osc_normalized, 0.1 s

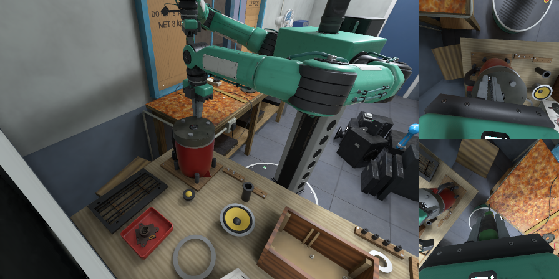R 499 -296 401, 0 0 -100, -26 -97 0, 29. L 573 -59 240, 0 0 -100, -30 96 0, 8. Base. Camera 837 516 602, -39 -69 -61, -88 46 4

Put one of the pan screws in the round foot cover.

[0.000, 0.000, 0.000, 0.000, 0.000, 0.000, 1.00, -0.001, -0.003, 0.000, 0.001, -0.002, 0.293, 1.00, 0.000, 0.000, 0.000]
